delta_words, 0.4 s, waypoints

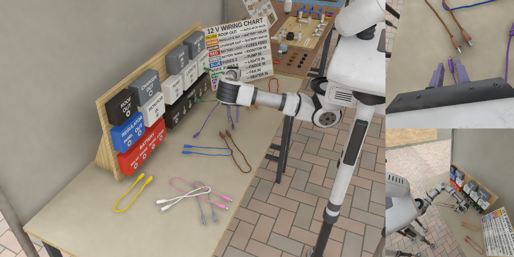R 151 1006 1363, -2 87 -50, -100 0 4, 28. Base. Camera 1051, -3 61 79, 100 4 0

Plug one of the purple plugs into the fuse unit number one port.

R down 29 near 1
